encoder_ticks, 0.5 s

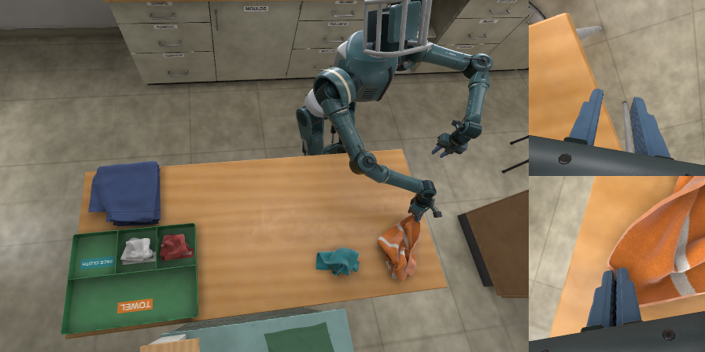R joints 73 13 -85 53 -124 61 -130, 674 -104 57, 45 -1 -89, -4 -100 -1, 3. L joints 98 34 -105 90 -83 79 -5, 503 153 162, 0 0 -100, 87 50 0, 30. Torso joints 414. Base. Camera 450 -959 1323, -26 29 -92, 60 80 8
2873,2194,1077,2649,636,2744,567,3,3164,2431,855,3075,1101,2952,1989,30,414,0,0,2048

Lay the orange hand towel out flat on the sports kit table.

2876,2263,1092,2892,659,2906,807,0,3164,2431,854,3075,1101,2952,1989,30,414,0,0,2048
